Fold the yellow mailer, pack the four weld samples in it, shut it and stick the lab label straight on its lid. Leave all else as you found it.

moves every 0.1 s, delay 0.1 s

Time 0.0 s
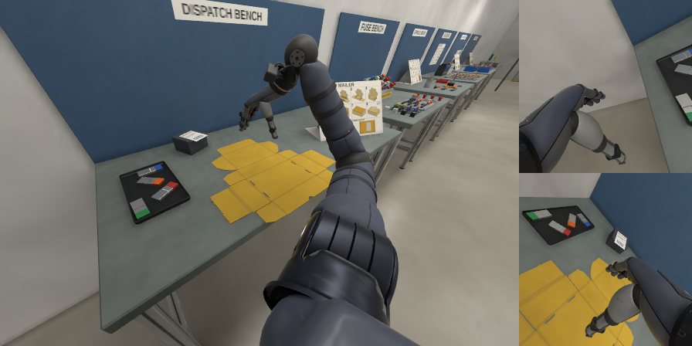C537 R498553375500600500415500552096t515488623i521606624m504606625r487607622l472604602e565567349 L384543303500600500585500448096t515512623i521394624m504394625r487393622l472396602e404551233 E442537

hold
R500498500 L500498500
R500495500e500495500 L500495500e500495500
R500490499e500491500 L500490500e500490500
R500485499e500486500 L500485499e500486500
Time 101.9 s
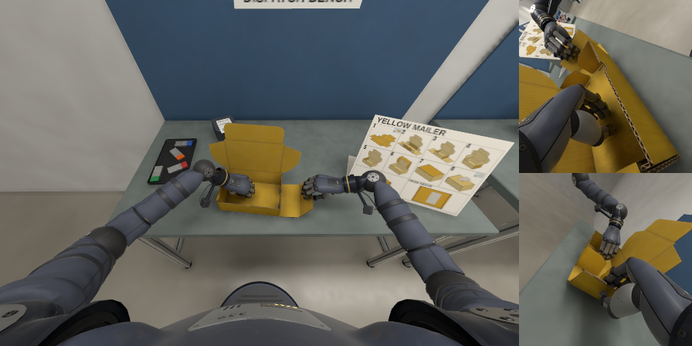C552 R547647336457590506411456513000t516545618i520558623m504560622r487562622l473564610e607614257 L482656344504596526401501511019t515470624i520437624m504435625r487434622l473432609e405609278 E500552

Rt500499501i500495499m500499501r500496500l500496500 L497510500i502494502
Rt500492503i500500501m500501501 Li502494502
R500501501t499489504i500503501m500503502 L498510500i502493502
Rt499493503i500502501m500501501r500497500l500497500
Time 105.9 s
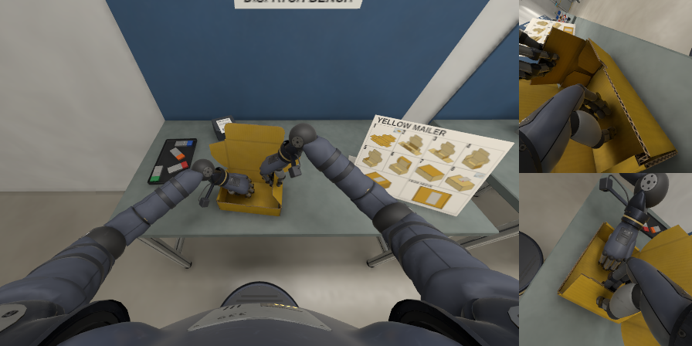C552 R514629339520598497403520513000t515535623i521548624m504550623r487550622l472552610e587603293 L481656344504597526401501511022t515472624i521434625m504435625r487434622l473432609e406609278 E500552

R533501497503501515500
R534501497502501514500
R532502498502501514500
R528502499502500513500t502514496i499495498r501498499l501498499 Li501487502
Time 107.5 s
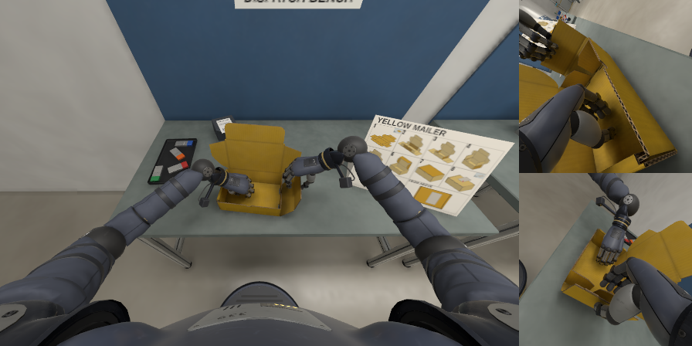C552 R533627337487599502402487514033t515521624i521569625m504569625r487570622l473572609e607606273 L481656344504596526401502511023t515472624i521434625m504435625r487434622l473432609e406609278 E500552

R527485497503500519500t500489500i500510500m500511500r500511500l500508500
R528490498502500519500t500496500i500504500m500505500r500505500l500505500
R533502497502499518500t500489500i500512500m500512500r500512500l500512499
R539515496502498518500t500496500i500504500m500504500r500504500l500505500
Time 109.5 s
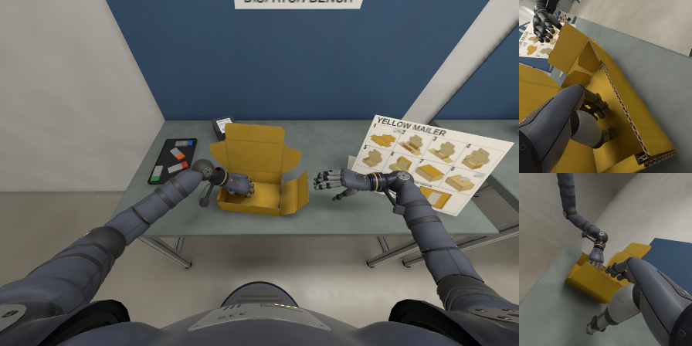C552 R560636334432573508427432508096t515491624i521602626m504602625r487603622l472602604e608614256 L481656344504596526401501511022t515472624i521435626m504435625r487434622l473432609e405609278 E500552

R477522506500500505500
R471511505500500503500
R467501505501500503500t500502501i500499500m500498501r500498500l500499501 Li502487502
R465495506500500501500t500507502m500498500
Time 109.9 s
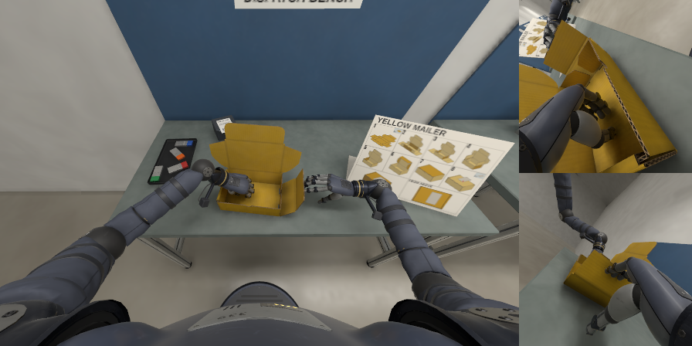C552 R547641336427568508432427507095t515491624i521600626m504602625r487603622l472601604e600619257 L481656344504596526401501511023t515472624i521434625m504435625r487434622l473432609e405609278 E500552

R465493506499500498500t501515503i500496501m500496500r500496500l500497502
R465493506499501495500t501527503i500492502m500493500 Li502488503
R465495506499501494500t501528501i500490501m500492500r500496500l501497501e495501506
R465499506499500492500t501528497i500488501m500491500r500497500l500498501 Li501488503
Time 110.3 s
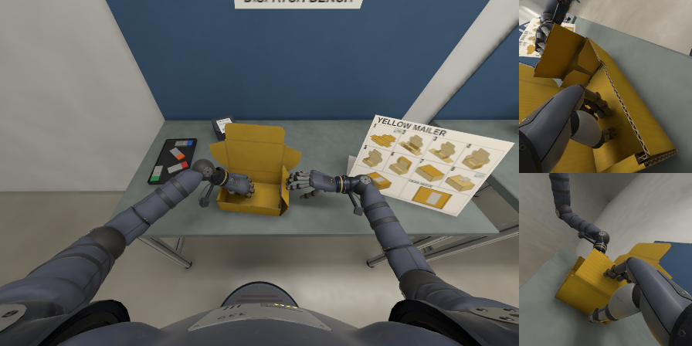C552 R532638338432573507428431508060t516517628i521589628m504595625r487598622l472597606e596620260 L481656344504596526401501511023t515472624i521434625m504435625r487434622l473432609e405609278 E500552

R466502506499500489500i500492500r500496500
R473504505499500487500t499485498i500499496m500490500r500486500l500492502
R483504504498500486500t499478499i501504494m500495500r500489500l499494502
R489504503499501486500t499479499i501509494m500499500r500495500l500495502
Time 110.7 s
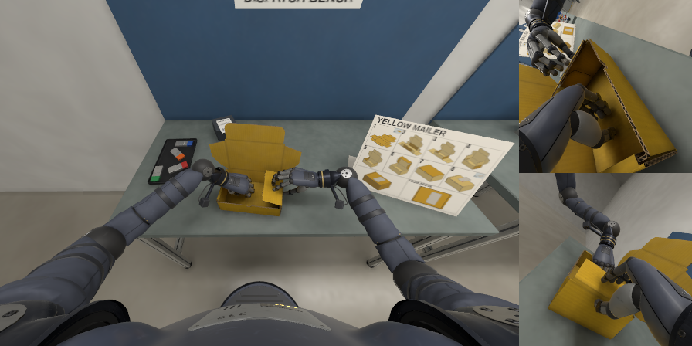C552 R520639339446584506416446509051t515517625i521580626m504585625r487586622l472589609e595619265 L481656344504596526401501511023t515472624i521434625m504435625r487434622l473432609e406609278 E500552

R491504503500501486500t500497499i501504495m500495500r500494500l500493501
R493505503502501486500t500498500i500502500m500499500r500499500l500498500
R496506503504501486500t500501500i500497502m500498500r500497500l500498500
R497506503505501486500m500499500l500500499
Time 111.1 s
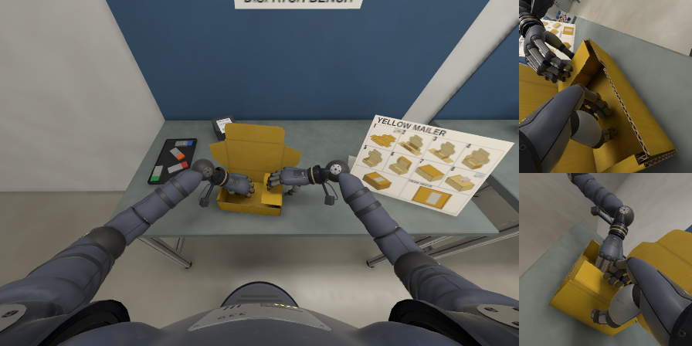C552 R518641340466593510407465509059t515510624i521585624m504583625r487583622l472586609e596616269 L481656344504596526401502511023t515472624i521434626m504435625r487434622l473432609e406609278 E500552

R498507504505501487500t500503500i500495501m500497500r500497500l500496500
R498507504506501487500t500509499i499495500m500498500
R499508503508501488500t500511499i499494500m500498500r500495500l500495500
R499507503510502489500t500505500i500497500
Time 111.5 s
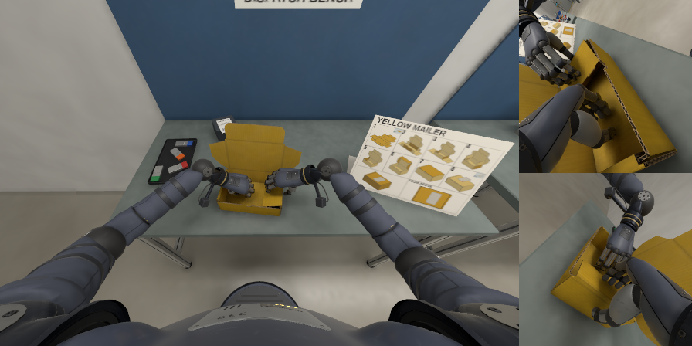C552 R518644341484597520402482508047t515518624i521580625m504581625r487580622l472581609e596615271 L481656344504596526401502511023t515472624i521434626m504435625r487434622l473432609e406609278 E500552

R500508503510502490500t500504500i500495500m500497500r500494500l500495500
R500508504511502491500t500503500i500495500m500496500r500495500l500496500
R501509505511502491500t500504500r500496500l500496500
R501510504512502493500t500504500i500496500m500497500r500497500l500497500 Li502488502
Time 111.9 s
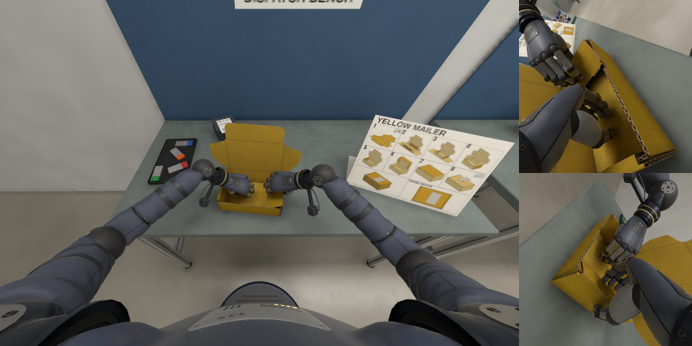C552 R518647343499593537401495509040t515521624i521576625m504577625r487573622l473576609e596616270 L481656344504596526401501511023t515472624i521434626m504435625r487434622l473432609e405609278 E500552

R502511504513502495500t500505500m500497500r500497500l500497500
R503512504514501496500i500496500r500497500l500497500
R504512505514501496500t500504499i500495500m500497500r500497500l500497500
R506513506515503496500t500503499i500495500m500497500r500497500l500497500
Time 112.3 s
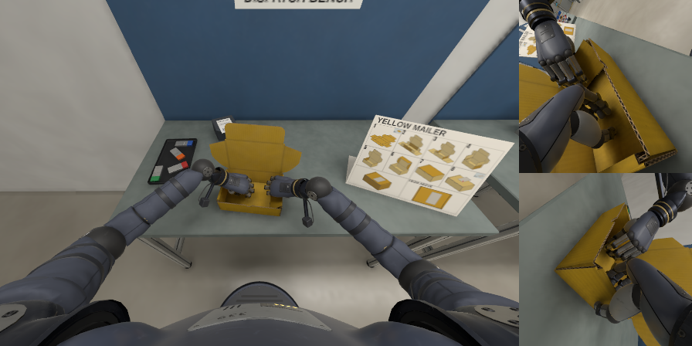C552 R519651344506583555401500511033t515526624i521574625m504574625r487570622l473572609e597619263 L481656344504596526401502511023t515472624i521434626m504435625r487434622l473432609e406609278 E500552

R507513507515504497500t500503500i500495500l500497500
R506509505509502498500
R505505504503501499500t500502500i500493499m500499500r500499500
Rt500503499i500493499 Li501489502
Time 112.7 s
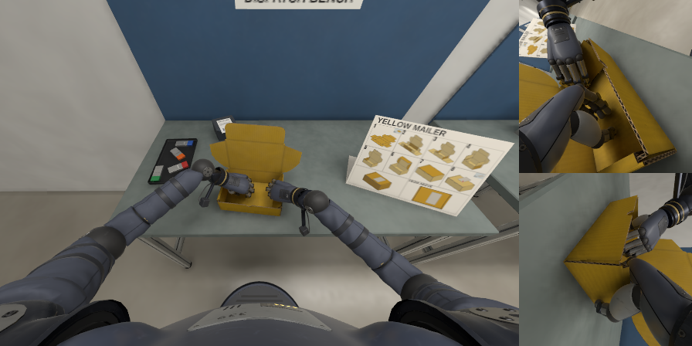C552 R521653346509574567401500514029t516529624i521574626m504572625r487568622l473569609e596621257 L481656345504596526401502511023t515472624i521434626m504435625r487434622l473432609e406609278 E500552

Rt500503499i500492499m500498500
Rt500506499i500490499m500496500r500498500l500498500 Li501490502
R503503502t500506498 Li501491502
Rt501508498i499489498m500496499r500497500l500497500
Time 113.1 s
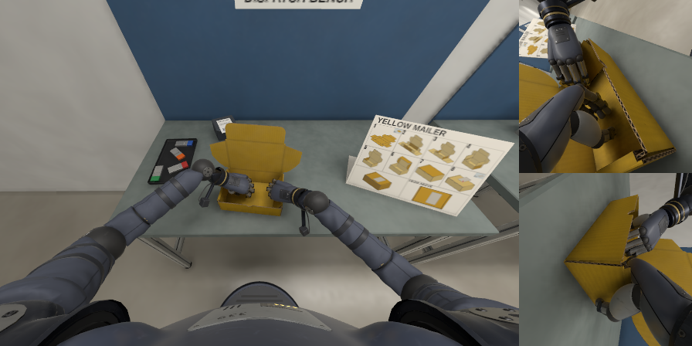C552 R521653346509574567401500514025t515531623i521572626m504569625r487566622l473568609e596621257 L482656345505596526401502511023t515472624i521433626m504435625r487434622l473432609e406609278 E500552

Rt501509498i499488498m500496499 Li502491501
Rt501510498 Li502491501
Rt501511497i500488497m500495499r500498500l500499500
Rt502513496i500487497m500495499l500498500 Li502492502
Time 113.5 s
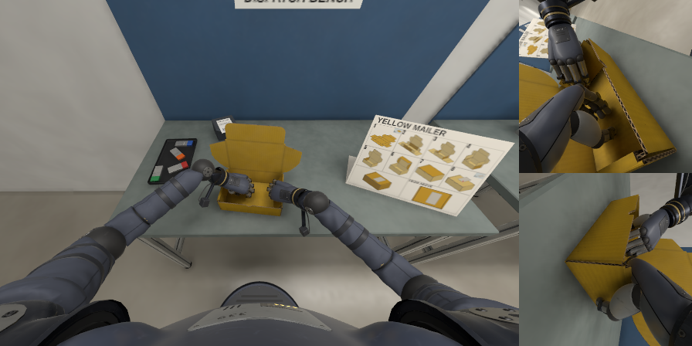C552 R521653346510574567401500514021t515533623i521570626m504568625r487564622l473566609e596621257 L481656344505596526401502511023t515472624i521433625m504435625r487434622l473432609e406609278 E500552

Rt502514496i499486497m500494499r500498500
Rt502515495m500495498r500496499
Rt503516495i499486496m500494498l500499500 L499511499i501492502
Rt503517494i500485496m501494498r501495498l500498500 Li501493502
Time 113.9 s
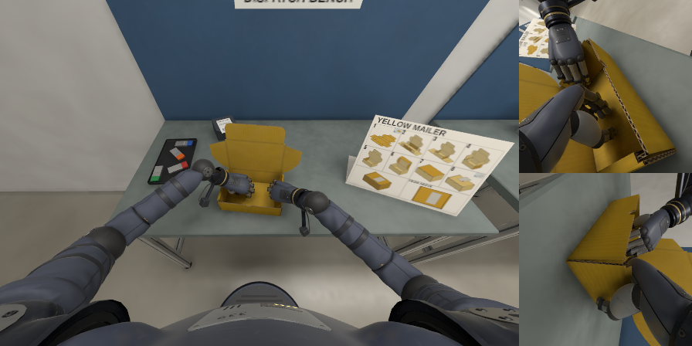C552 R521653346510574567401500514018t515534623i521568626m504566625r487563622l473564609e596621257 L481656345505596526401502511023t515472624i521434625m504435625r487434622l473432609e406609278 E500552

R501501503t503518494i500485496m501494498
Rt504519493i499484496m500494498
Rt504520493m500493498r500497499
Rt504521492i499484495
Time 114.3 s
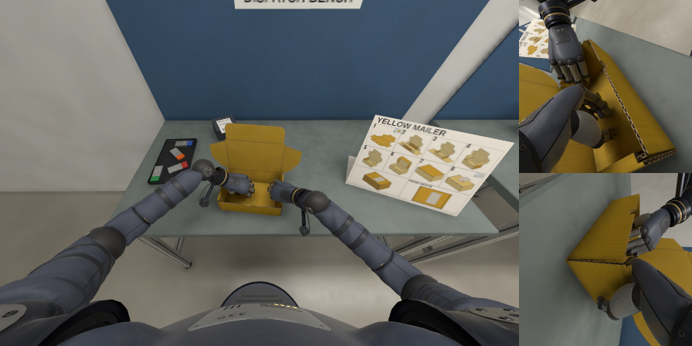C552 R521653346510574567401500514016t515535623i521566626m504565625r488562622l473562609e596621257 L481656345505596526401502511023t515472624i521434626m504435625r487434622l473432609e405609278 E500552

Rt504523491i499483495m500493498l500499500
Rt504524490m500492497r500496499
Rt504525489i499482494l500499500 Li501493501
Rt504524490
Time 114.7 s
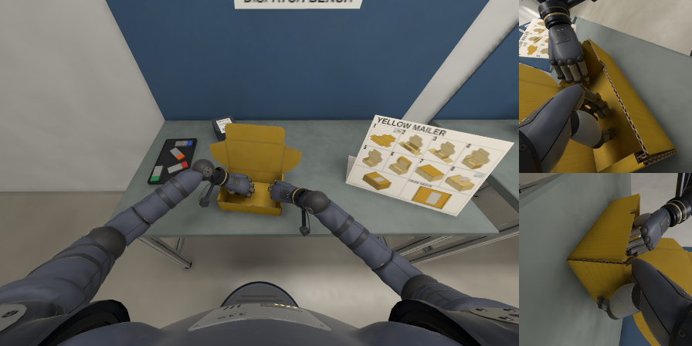C552 R521654346510574566401501514013t515536622i521565626m504564625r487561622l473561609e596621257 L481656345505596526401502511023t515472624i521434626m504435625r487434622l473432609e405609278 E500552

Rt504521492i499485495m500494498
Rt504518494i499487496
R500502502t505522491i499485495m500494498r501496499
R502504503t505529486i499481493m501491497r501495498
R503506503t505530485 Li501494502
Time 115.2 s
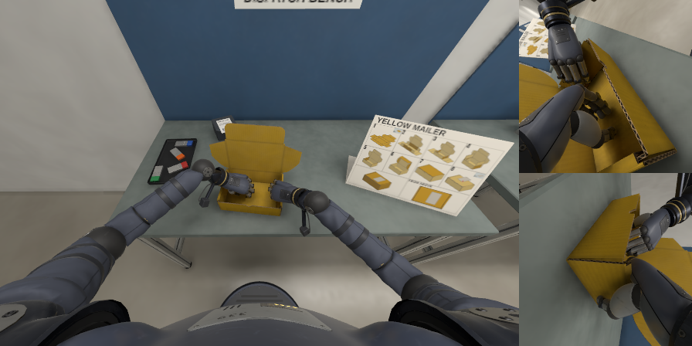C552 R522654346510574567401500514012t515536623i522564625m504563625r488561622l473561609e596621257 L481656345505596526401502511023t515472624i521434625m504435625r487434622l473432609e405609278 E500552

R502508502t506530485i498480492m500490496l500498500
R502510502m500490496r500495498
R501510502 Li502494502
R501511502l500498499 Li502495502
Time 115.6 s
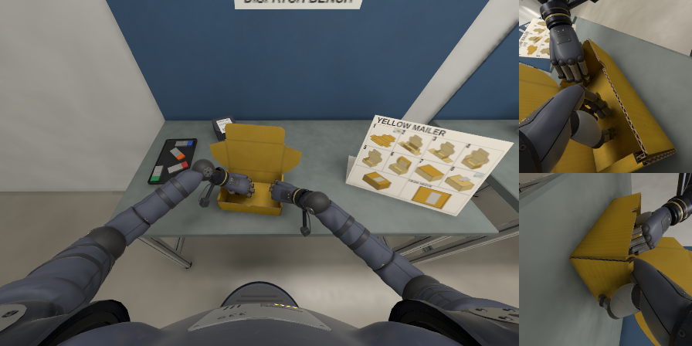C552 R522654347510574566401501515006t514540621i521560624m504560624r488560621l473560609e596621257 L481656345505596526401502511023t515472624i521434626m504435625r487434622l473432609e406609278 E500552

R501514502t508528486i499484494
R501518502t506528486i499483493r501497499 Li502495501
R501522502
R502525502
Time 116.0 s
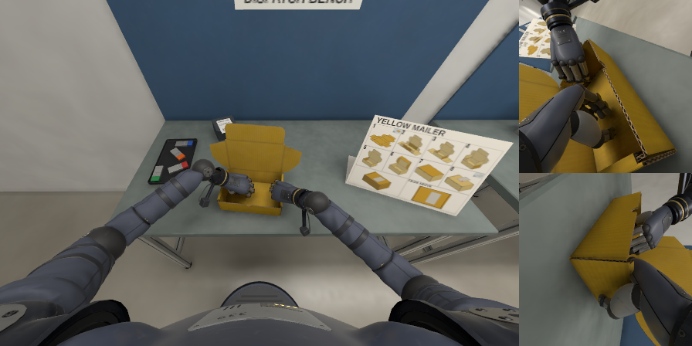C552 R522655347511574566401500516004t513539621i520557624m504558624r488559621l472559609e596621258 L481656345504596527401502511023t515472624i521434626m504435625r487434622l473432609e406609279 E500552

R502525502500498500500
Rt505521491i500490496m500496498
R502524503t502507498i500497499m500499500r500499500l500500501 Li502496501
Rt501501500i501500500m500500501r499500500l500499500
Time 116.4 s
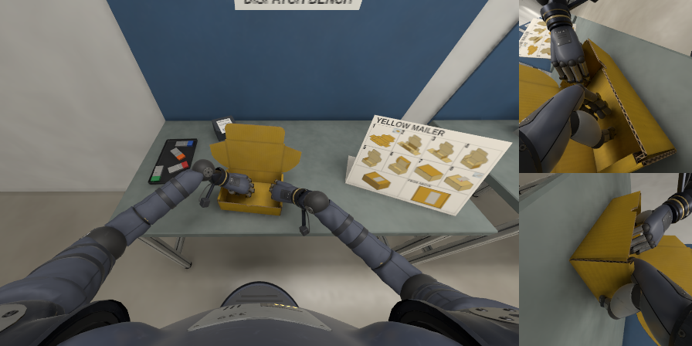C552 R522655347510575565401500516004t512538622i520557624m504558623r488559620l472559609e596621259 L481656345504596527401502511023t515472624i521434626m504435625r487434622l473432609e406609279 E500552

Ri500501500m500500501r500501500l500500499
R503520503503498498500i500501500r500501500l500500499
R504520503503498496500i500499500m500499499r501500500 L499511500
R504519503503498494500t504498501i501505502m500502501r499500501l500503501
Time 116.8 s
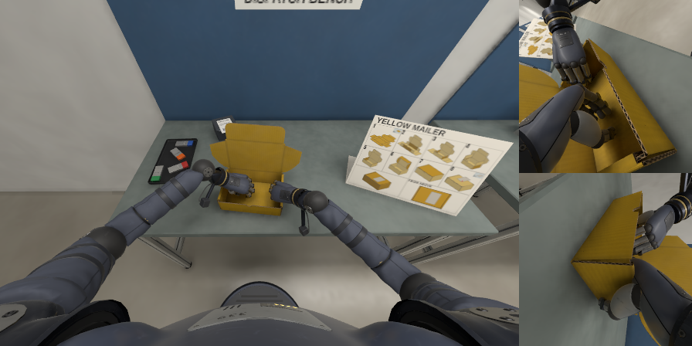C552 R522656347510576564401501515008t511534623i520557624m504558624r488560620l472559608e595621259 L482656345505596527401502511023t515472624i521434626m504435625r487434622l473432609e406609279 E500552

R504519503503499493500t505504500i501502501m500501501r499496501l500499501
R504519503502499493500t504510498i501499500m500499500
Rt503516496i500498500m500497499 Li502497501
R505519503501500496500t503514496
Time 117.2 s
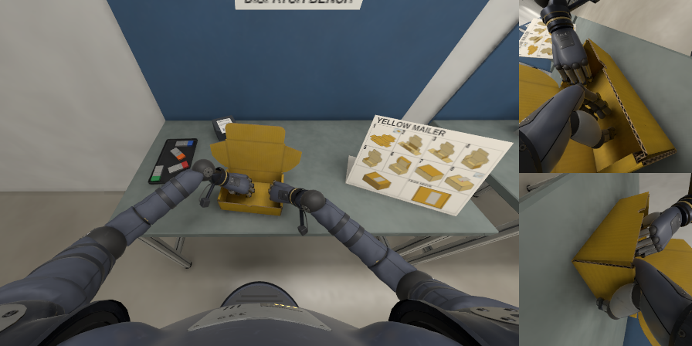C552 R521656347514575565401507514009t514534624i520557623m504558624r487556621l472558609e594621260 L482656345505596527401502511023t515472624i521434626m504435625r487434622l473432609e406609279 E500552

Rt502511497i501499500m500499500
R504519502501500498500t502508497i501501500m500501500
Rt501505499i501502501
Rt501503499i501503501m500502500
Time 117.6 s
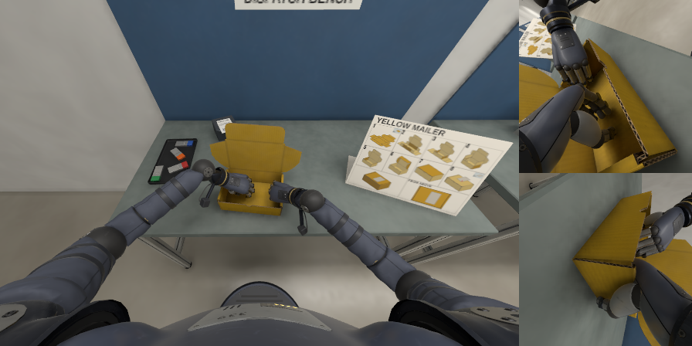C552 R521656347516574565401508514008t514534624i520556623m504558624r487556621l472558609e594622260 L482656345504596527401502511023t515472624i521434626m504435625r487434622l473432609e406609279 E500552

Rt501504499
hold
R504518502t501504499i500502501 Li501497501
R504514502501500500500t500501500i500500501
R504509502501500502500t500499500i500501500m500501500r500501500l500501500
R505503502502499503500t500499500
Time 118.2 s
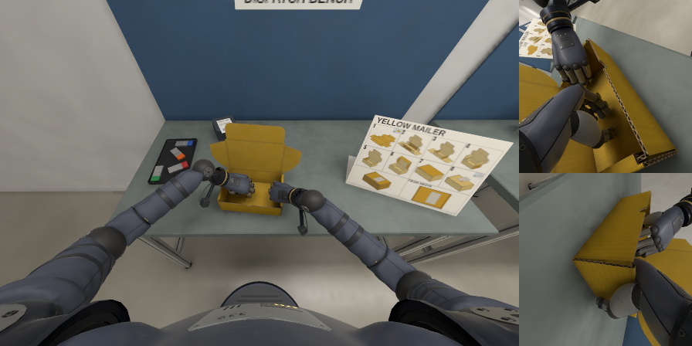C552 R522656347515575564401507515009t514534624i520556623m504559624r487556622l472558609e594622259 L482656345505596526401502511022t515472624i521435625m504435625r487434622l473432609e406609278 E500552

R505498502503499504500
R504498502503499504500t500499500i500502500m500501500r500502500l500502500
Rt500492500i500508501m500508500r500505499l500508500
Rt500490500i501514501m500510500r500512499l500514500
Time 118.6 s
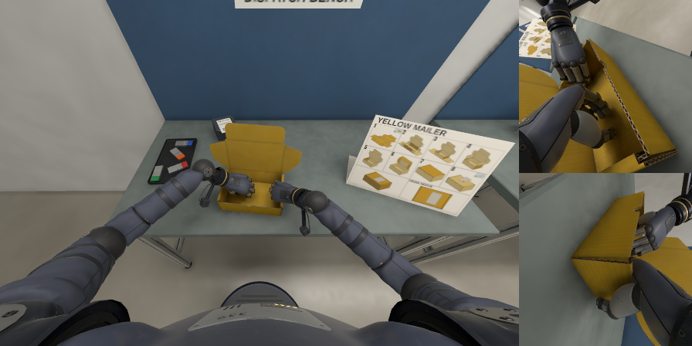C552 R522655346511574566401502514015t514531624i520561624m504562624r487560622l472561609e596621258 L482656344505596526401502511022t515472624i521435625m504435625r487434622l473432609e405609278 E500552

Ri501512501m500509501r501513499l500512500
Rt501496500i501505501r500510500
Rm500502501r500503501
hold
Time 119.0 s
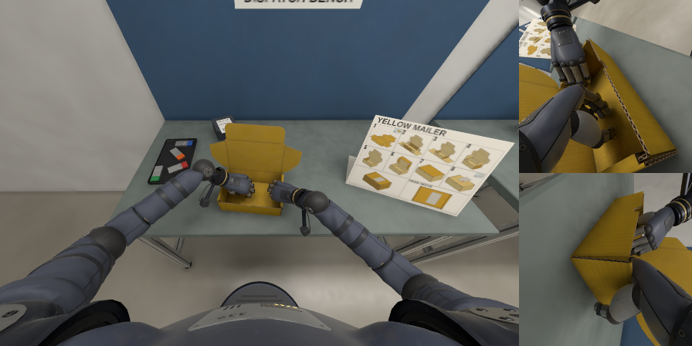C552 R522655346511574566401502514033t515523624i521571625m504570625r487573621l472573609e596621257 L482656344505596526401502511022t515472624i521435625m504435625r487434622l473432609e406609278 E500552

R501499501t500497500i500501500m500502500r500501500l500502500 Li501496501
R501488499498497501500m500502500
R501475497497496503500t500497500i500503500m500503500r500503500l500503500
R499467495493497503500e508491512
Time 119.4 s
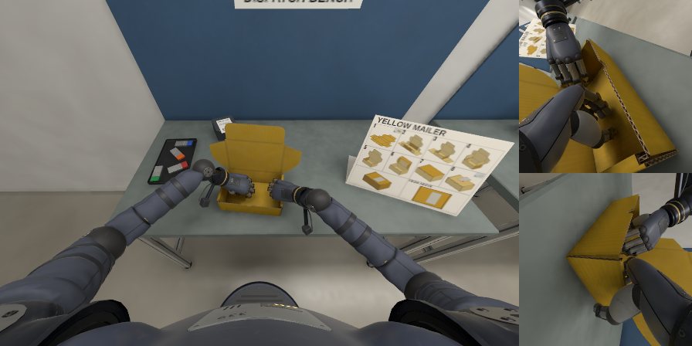C552 R522649345508576565401501511037t515521624i521573625m504573625r487574621l472575609e599618259 L482656344505596526401502511022t515472624i521435625m504435625r487434622l473432609e405609278 E500552

R497464494489499502500t500497500i500503500m500503500r500503500l500503500
R497463493488500501500
R498466494489500501500r500501500
R499481497493500501500
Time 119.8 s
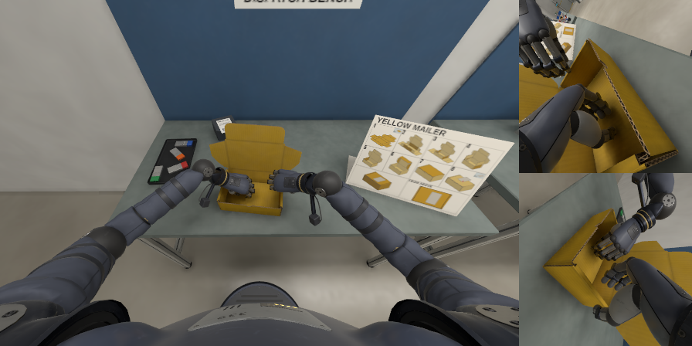C552 R522633341506585552401500510043t515518624i521576625m504576625r487576621l472578609e600614268 L482656344505596526401502511022t515472624i521435625m504435625r487434622l473432609e406609278 E500552

R500495500 Li501495501
R500501501499500500500
Li501495502
R500501502 L498509499
L500503499500499502500
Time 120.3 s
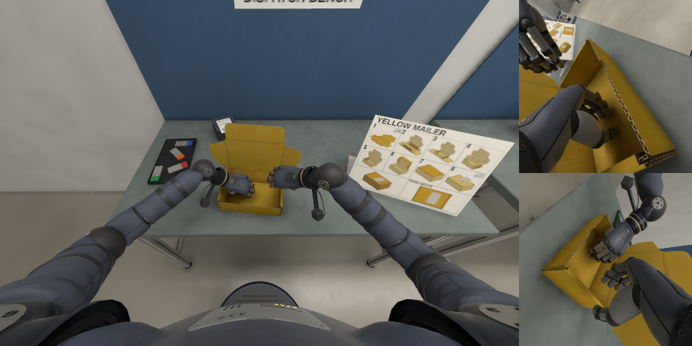C552 R522632341506586550401500510043t515518624i521576625m504576625r487576622l472578609e600614269 L482656344505596526401502511022t515472624i521435625m504435625r487434622l473432609e405609278 E500552

L501496499
L502483499i500495501
L501469500i499500500
L500459500500499501500i499503499
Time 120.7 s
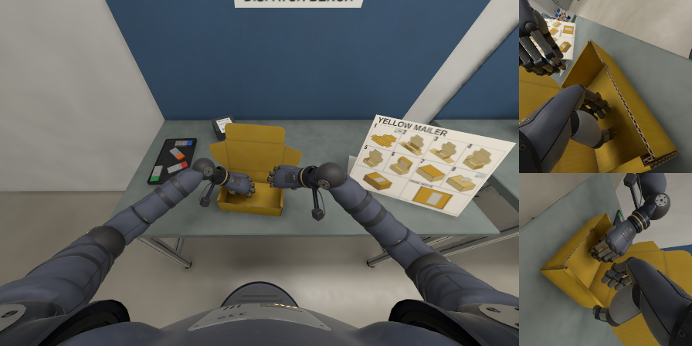C552 R522632341506587550401500510043t515518624i521576625m504576625r487576622l472578609e600614268 L482651343503597526401500510025t515472624i522430627m504435625r487434622l473432609e404607278 E500552

L496457500499498500500i500504499
L484464500497493499500i500503499
L473474499495488498500
L467481499495486498500
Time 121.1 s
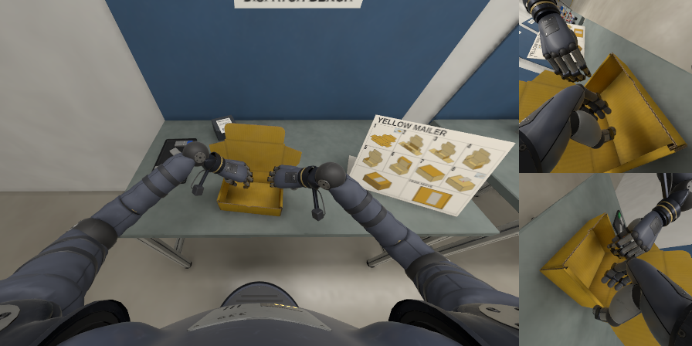C552 R522632341505587550401500510043t515518624i521576625m504576625r487576622l472578609e600614268 L477634343502597523400501502023t515472624i521434626m504435625r487434622l473432609e398602279 E500552

L465486498494485498500
L465487498494485497500
L469489498495487497500
L482494500497492499500
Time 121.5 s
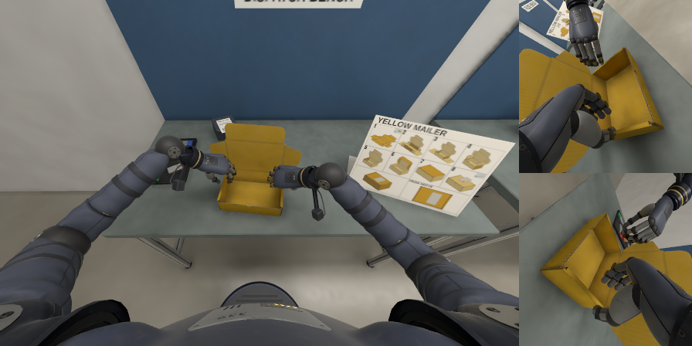C552 R522632341505587550401500510043t515518624i521576625m504576625r487576622l472578609e600614268 L462628342501599516402505480023t515472624i521434625m504435625r487434622l473432609e388597272 E500552

L495499500
L500500500
hold
L500500500
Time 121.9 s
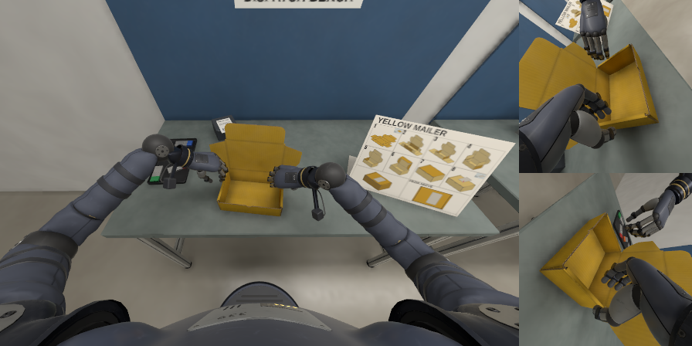C552 R522632341506587550401500510043t515518624i521576625m504576625r487576622l472578609e600614268 L459627342501599514403505475023t515472624i521434625m504435625r487434622l473432609e388597271 E500552

Lt500505501i500493501m500497500r500501499
Lt500518502i501480502m500486502r501513491l501505499
Lt500531501i502469501m501472502r502523474l506523485
Lt501532498i502471498m502467500r502523456l507530466
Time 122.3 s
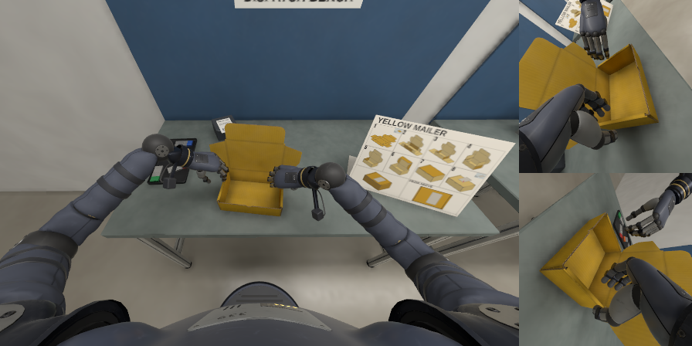C552 R522632341506587550401500510043t515518624i521576625m504576625r487576622l472578609e600614268 L459627342501599514403505475058t514489627i522414628m504420628r488449610l475441606e388597271 E500552

Lt501523497i502481497m502474498r502511458l504520456
Li501491497r501502476l501505468
Lr500500493l499498486
Lr500500498l500499496
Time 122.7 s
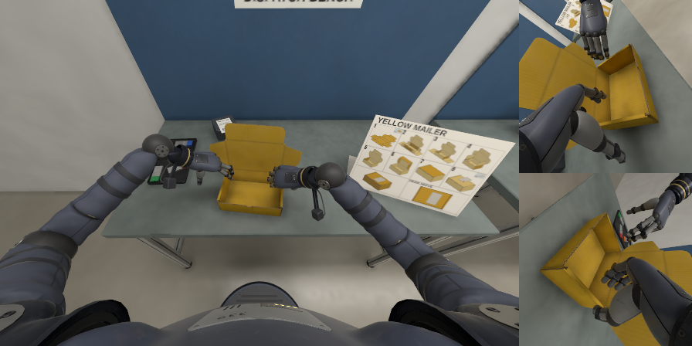C552 R522632341506587550401500510043t515518624i521576625m504576625r487576622l472578609e600614268 L459627342501599514403505475096t515512623i524395624m506394626r490461570l479461562e388597271 E500552

Li500499500r500499496l500500498
Rt500496501i500505501m500502500r500498500
Rt500487502i501515502m501511501r501485494l502493500 Lr500500498
Rt500477500i502524500m502521501r502470476l505472489
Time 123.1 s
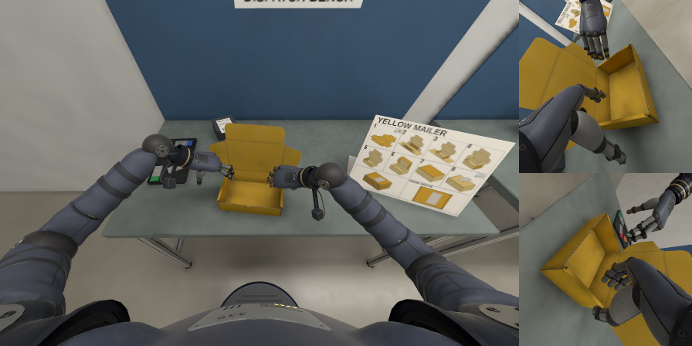C552 R522632341506587550401500510053t515513625i521582627m504579626r488571620l472576609e600614268 L459627342501599514403505475096t516512623i524394624m506394626r490460566l479461560e388597271 E500552

Rt501476498i502523498m502525500r502469457l507461467
Rt501483498m502519499r500481456l504473457
Ri501506498r501494472l501491465
Rm500504499r501499492l501499485
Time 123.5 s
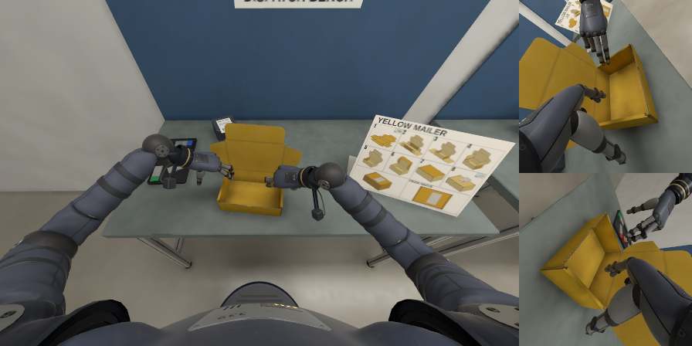C552 R522632341506587550401500510096t515488623i523605625m507605626r490540571l478539566e600614268 L459627342501599514403505475096t516512623i524394624m506394626r490460566l479461560e388597271 E500552

Rr500500498l501500498
R504499496498501501500r500500498l501500498 L496501502500499500500t499496501i500504501m500503500
R518496482492503503500l500501497 L480504509499495500500t500490502i500507502m500504500r500500499l500500499
R531493469487506505500 L464507516498491500500t500497501i500506501r500499500l501500500
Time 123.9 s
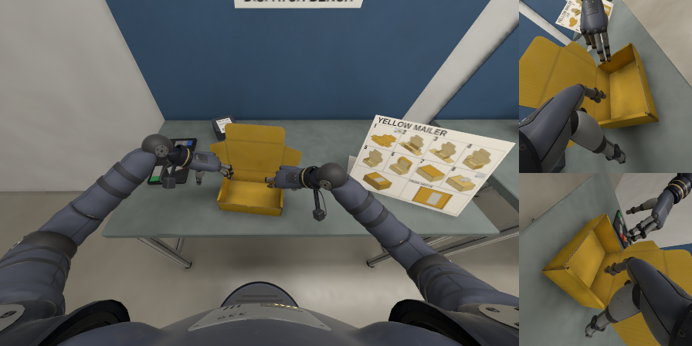C552 R523632339505588547401500512096t516488623i524602626m506606625r490540568l479539562e601614268 L458627342501599514404505474096t515510624i524397625m506396626r490460566l479461560e388597271 E500552

R536491464485507506500r500500498 L458508519497489499500t500497500m500504500
R536492463484507506500r500501499 L459508519497489499500t500496500i500503500m500504500r500500501
R536493463483507506500 L458509520498490500500t500496500i500503500m500504500
R537493463483507506500e532473465 L458509521498490500500t500496500i500504500m500504500
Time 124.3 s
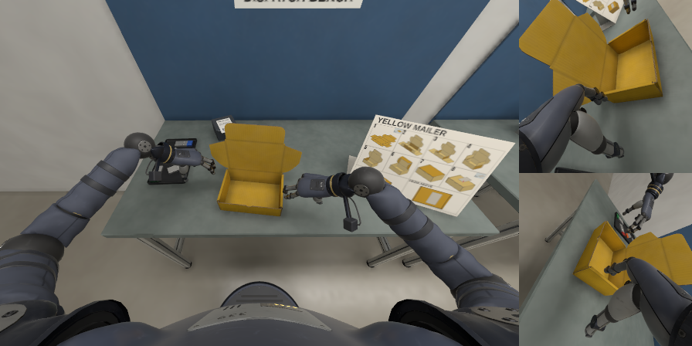C552 R541628321500597523403495524096t516488623i524602626m506606625r490540566l479539560e619604253 L437631352500600509410504457085t515503625i524403626m506401626r490460566l479461560e383594268 E500552

R538493464483507507500 L458508520497489500500t500496500m500504500
R534494467484506506500 L458507519498489500500i500507500m500509500
R520496481491503503500 L458508519498489500500t500496500i500503500m500504500
R506499494497501501500 L457509519498489500500t500492500i500507500m500508500
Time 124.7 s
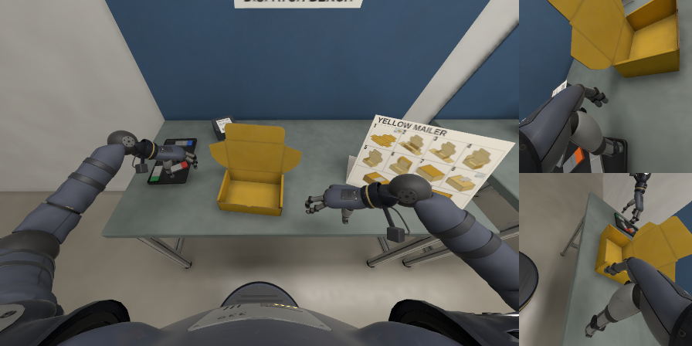C552 R554626307493600503406493533096t516488623i524602626m506606625r490540566l479539560e629591240 L418635360500600505418503442074t515498625i524410626m506409626r490460567l479461560e383592269 E500552

L457509520498489500500t500491500i500503500m500505500
L457509520498489500500t500490500i500507500m500509500
L458509519497490500500t500497500i500508500m500505500
L463507516498491501500t500497500i500503500m500505500
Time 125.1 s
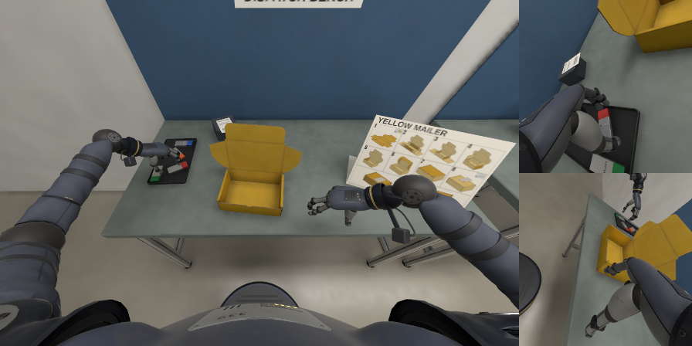C552 R554626307493600502406493533096t516488623i524602626m506606625r490540566l479539560e630591240 L399639368501600501429501430056t515488625i524417626m506417626r490460567l479461560e385591275 E500552

L478504509499494501500t500497500i500504500m500504500
Lt500501500i500500499m500501500
Lt500491499i500507499m500505499r500500498l500500499
Lt500500499i500501500m500501500r500500499l499500500
